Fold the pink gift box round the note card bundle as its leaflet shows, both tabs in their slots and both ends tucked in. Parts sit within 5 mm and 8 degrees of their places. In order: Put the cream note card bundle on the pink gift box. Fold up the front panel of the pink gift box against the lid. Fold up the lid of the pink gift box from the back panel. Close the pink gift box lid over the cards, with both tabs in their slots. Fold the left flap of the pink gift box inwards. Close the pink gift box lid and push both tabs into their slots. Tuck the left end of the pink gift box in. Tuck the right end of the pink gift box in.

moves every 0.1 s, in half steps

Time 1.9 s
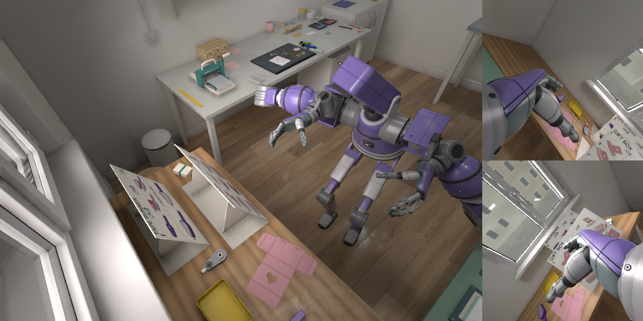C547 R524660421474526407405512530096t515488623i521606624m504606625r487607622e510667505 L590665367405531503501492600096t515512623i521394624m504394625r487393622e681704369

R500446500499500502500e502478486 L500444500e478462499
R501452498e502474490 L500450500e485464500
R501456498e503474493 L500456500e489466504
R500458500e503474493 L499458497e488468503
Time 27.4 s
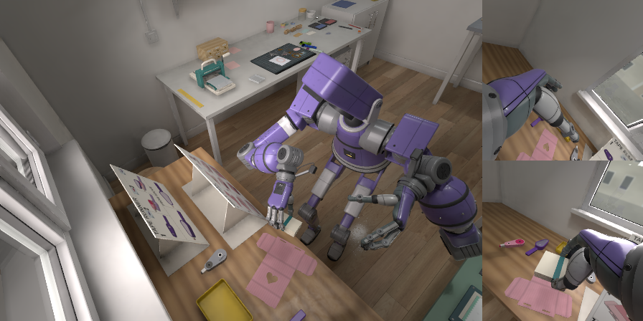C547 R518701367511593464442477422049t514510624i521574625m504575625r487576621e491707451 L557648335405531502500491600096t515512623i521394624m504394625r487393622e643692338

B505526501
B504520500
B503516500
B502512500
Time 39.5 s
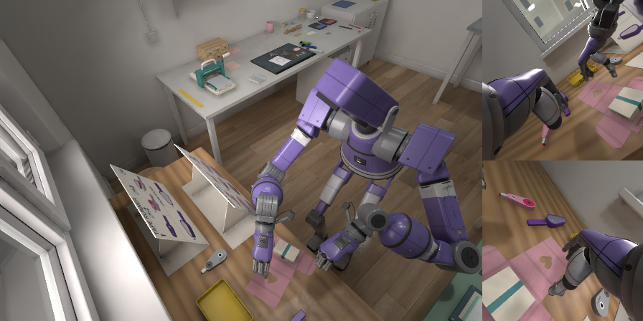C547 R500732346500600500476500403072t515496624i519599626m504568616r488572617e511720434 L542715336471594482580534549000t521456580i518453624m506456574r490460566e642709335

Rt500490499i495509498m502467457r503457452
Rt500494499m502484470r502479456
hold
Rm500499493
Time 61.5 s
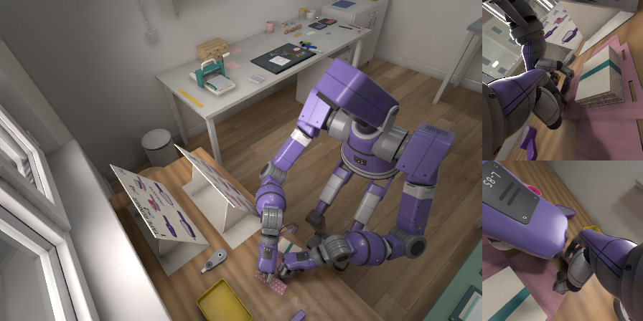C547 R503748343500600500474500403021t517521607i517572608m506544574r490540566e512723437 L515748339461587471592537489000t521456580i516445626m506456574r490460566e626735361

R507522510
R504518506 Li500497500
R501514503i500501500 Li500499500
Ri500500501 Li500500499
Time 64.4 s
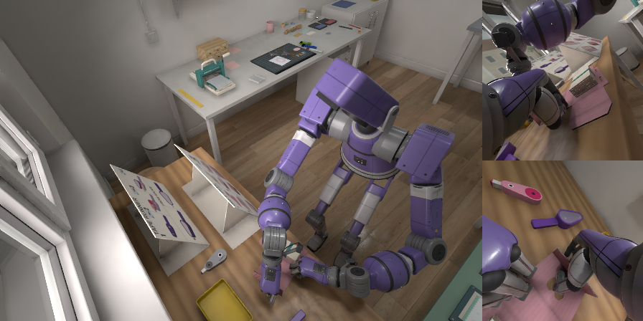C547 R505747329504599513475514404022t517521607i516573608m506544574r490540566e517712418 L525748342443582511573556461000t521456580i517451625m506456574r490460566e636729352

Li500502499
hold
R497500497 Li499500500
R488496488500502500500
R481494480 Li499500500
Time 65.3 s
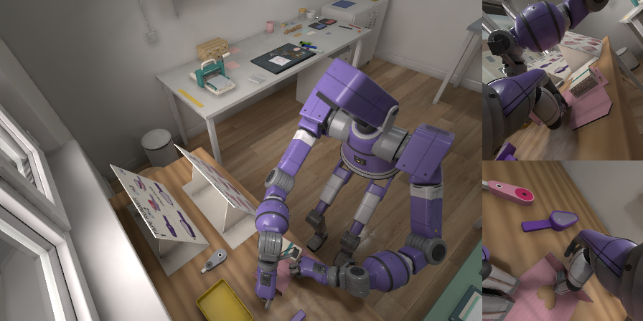C547 R502747325504599514473514405022t517521607i516573608m506544574r490540566e518707414 L524748343443582512573556461000t521456580i517452624m506456574r490460566e636729352

hold
hold
hold
hold
hold
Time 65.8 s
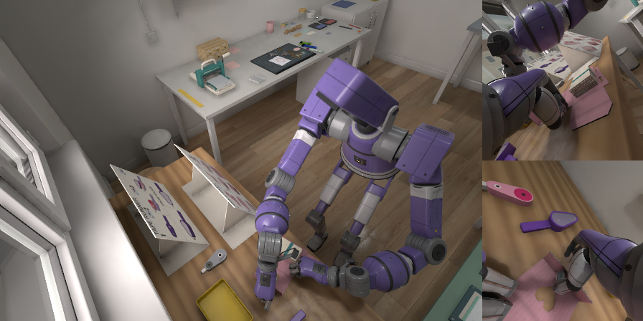C547 R501746324504599513473514405022t517521607i516573608m506544574r490540566e518707413 L524748343443582511573556461000t521456580i517452624m506456574r490460566e636729352

R509502513
R520502524
R520504524 Li500500499
R512504517
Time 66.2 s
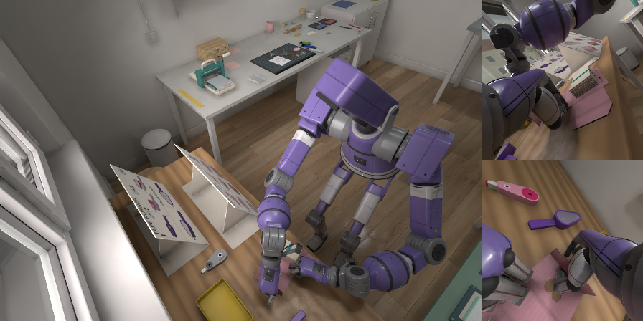C547 R505747329504599513473513405022t517521607i516573608m506544574r490540566e517711417 L524748343443582511573556461000t521456580i517452624m506456574r490460566e636729352

hold
Rm500500501
hold
hold
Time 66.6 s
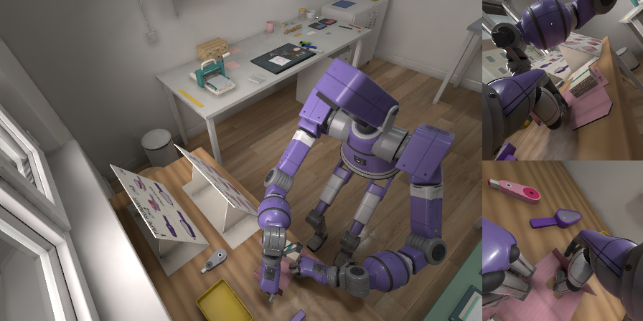C547 R505747329504599513473514405022t517521607i516573608m506544575r490540566e517712418 L524748343443582512573556461000t521456580i517452624m506456574r490460566e636729352

R491500487 Li500499500
R482498476
R479498473 Li500498500
R482498476
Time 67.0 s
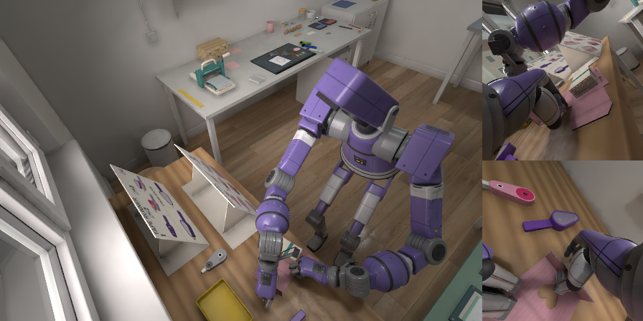C547 R501747325504599514473514405022t517521607i516573608m506544575r490540566e518708414 L524748343443582511573556461000t521456580i517452625m506456574r490460566e636729352

R488498483 Li499498500
R492498488 Li499497500
R494500493
Li499497500
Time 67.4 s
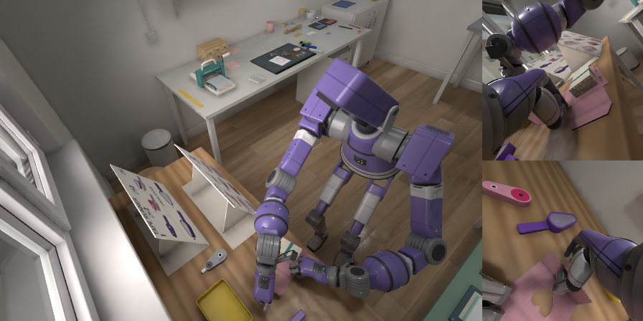C547 R500746323504599514473514405022t517521607i516573608m506544575r490540566e518705412 L525748343443582511573556461000t521456580i517451625m506456574r490460566e636729352

Li499496500
hold
hold
R504502506 Li499496501
R508502510
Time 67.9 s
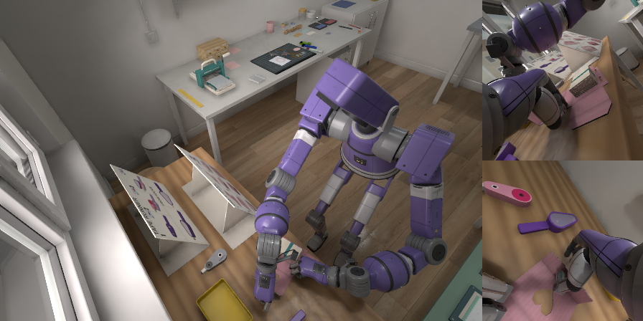C547 R501747323504599513473514405022t517521607i516573608m506544575r490540566e518706412 L525748343443582512573556461000t521456580i517450625m506456574r490460566e636729352

R510506516 Li499496501
R509506513 Li499495501
R506506507
R501504503
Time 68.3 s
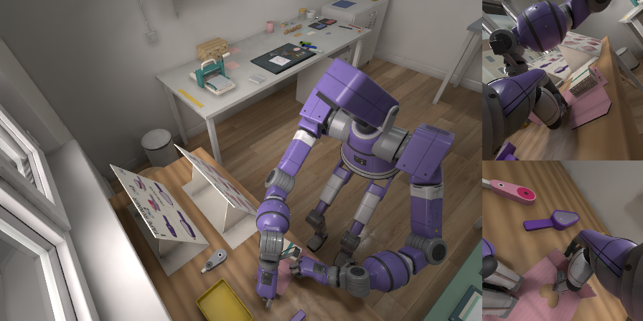C547 R502747326504599513473514405022t517521607i516573608m506544575r490540566e518709415 L525748343443582512573556461000t521456580i517450625m506456574r490460566e636729352

hold
hold
hold
R506500507
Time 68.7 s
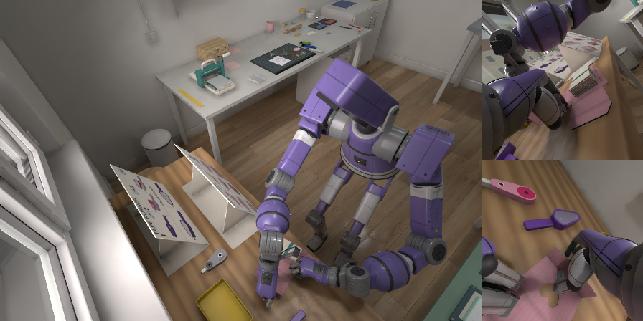C547 R503748326504599513473514405022t517521607i516573608m506544575r490540566e518709415 L525748343443582512573556461000t521456580i517450625m506456574r490460566e636729352

R512498517
R514500522
R513502519m500500499
R508502510
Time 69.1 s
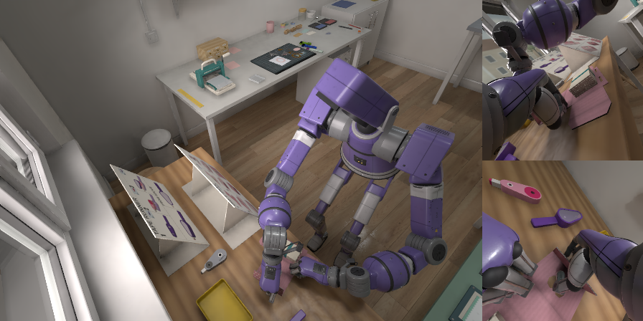C547 R506747330504599513473514405022t517521607i516573608m506544574r490540566e517713419 L525748343443582512573556461000t521456580i517450625m506456574r490460566e636729352

R502500501
R493500490
R488498483
R485496480
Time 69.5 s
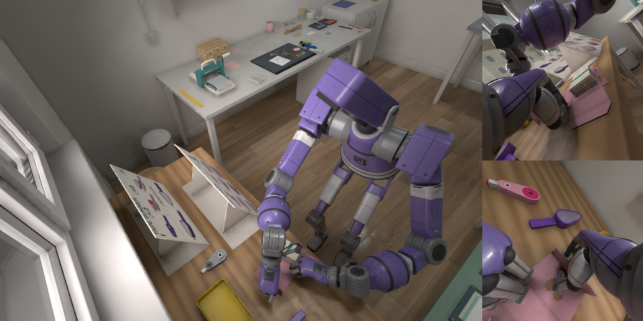C547 R504747328504599514473514405022t517521607i516573608m506544574r490540566e517712417 L525748343443582511573556461000t521456580i517450625m506456574r490460566e636729352

R487498481
R492498490
R495500496
hold
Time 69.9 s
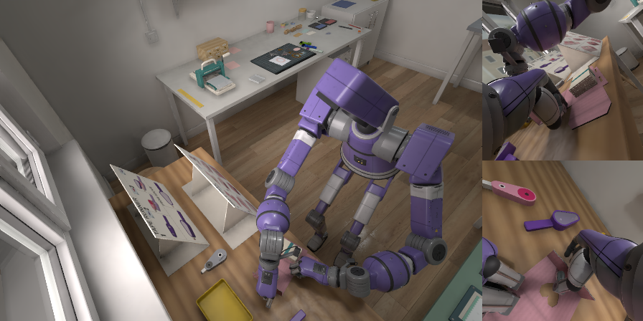C547 R503747326504599513473514405022t517521607i516573608m506544574r490540566e518709415 L525748343443582511573556461000t521456580i517450625m506456574r490460566e636729352

hold
hold
R508508510
R517516521
R514520517
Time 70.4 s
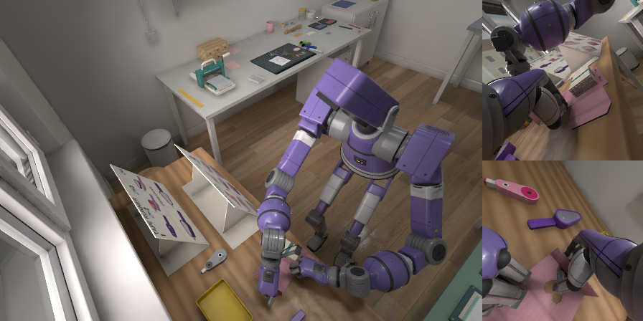C547 R504748328504599513473514405022t517521607i516573608m506544574r490540566e518712417 L525748343443582512573556461000t521456580i517450625m506456574r490460566e636729352

R506518507
R503516503m500500501
R502512505
R504508506
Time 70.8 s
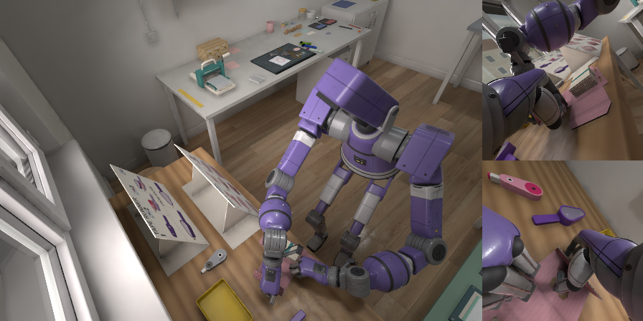C547 R506751329504599513473514405022t517521607i516573608m506544574r490540566e518714419 L525748343443582512573556461000t521456580i517450625m506456574r490460566e636729352

R505508509
R506506511i500499500m500499500
R506506511
R505506509
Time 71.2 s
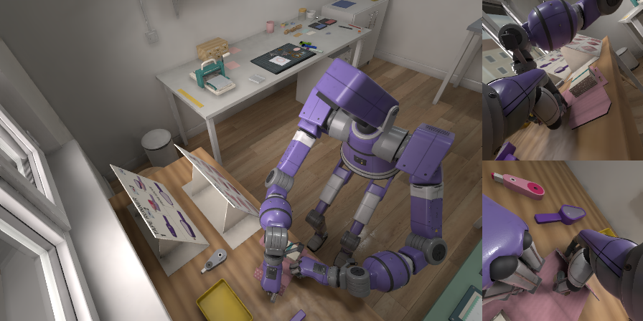C547 R507751331504599513473513405022t517521607i517573607m506543575r490540566e518716421 L525748343443582512573556461000t521456580i517450625m506456574r490460566e636729352

hold
R503506503
hold
R503504503
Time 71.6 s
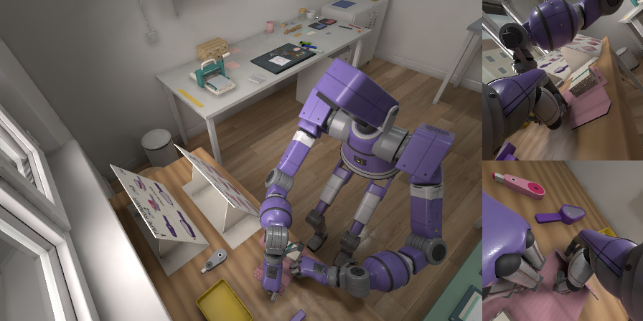C547 R507751332504599513473513405022t517521607i516574608m506543575r490540566e518716421 L525748343443582512573556461000t521456580i517450625m506456574r490460566e636729352

R503500503i501497500e495496502
R504498502e493496501
R502494501i501495499m500500499
R504488502
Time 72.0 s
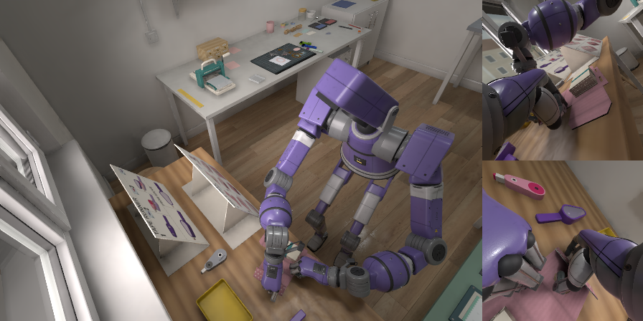C547 R507750332504599513473514405023t517521607i516575608m506543574r490540566e517715421 L525748343443582512573556461000t521456580i517450625m506456574r490460566e636729352

R505482504i501494499
R506478507
R506476507i501493498
R505484504
